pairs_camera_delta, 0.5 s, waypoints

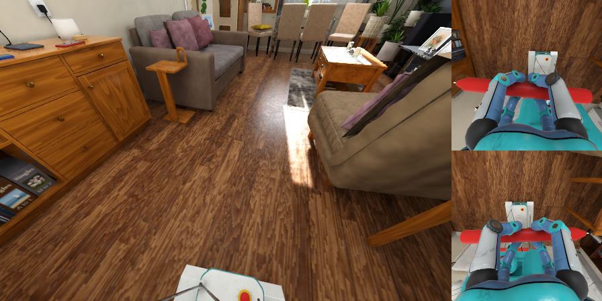R 178 -354 63, 0 71 70, 57 58 -59, 26, tips 0 -19 122, 19 0 122, 0 20 122, -19 0 122. L -74 -383 84, -9 69 72, 82 -36 45, 11, tips 0 12 123, 12 0 123, 0 -12 123, -12 0 123. Base. Head 10 45. Camera 981, 0 -71 -71

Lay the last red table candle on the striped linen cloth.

R: position x=+1 y=-2 z=+3 rotation rx=-0.2 ry=+0.0 rz=+0.0 grip=-15 thumb thumb_x=+0 thumb_y=+10 thumb_z=-5 index index_x=-16 index_y=-1 index_z=-8 middle middle_x=+4 middle_y=-16 middle_z=-8 ring ring_x=+13 ring_y=-1 ring_z=-6 | L: position x=+0 y=-2 z=+3 rotation rx=-0.2 ry=+0.0 rz=+0.0 grip=-1 thumb thumb_x=+0 thumb_y=+0 thumb_z=+1 index index_x=+0 index_y=+0 index_z=+0 middle middle_x=+0 middle_y=+1 middle_z=-1 ring ring_x=+0 ring_y=+0 ring_z=+0 | base forward=-12 left=+1 turn_left=-0.8
